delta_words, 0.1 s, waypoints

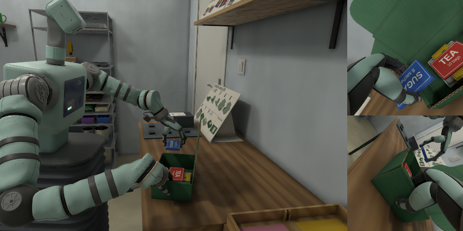R -8 439 676, 33 92 21, 11 -26 96, 7, tips 12 29 104, 17 49 105, 4 50 105. L 7 366 889, 0 100 1, -100 0 8, 50, tips 13 -7 105, 18 -70 106, 3 -70 105. Camera 1276, 0 27 96, 100 -2 0

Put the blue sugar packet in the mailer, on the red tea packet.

R away 1 tipaway 0 close 7t500503499i500499500m500499500 L right 5 down 3 near 37 ccw 3 close 14t500486499i500509499m500506499
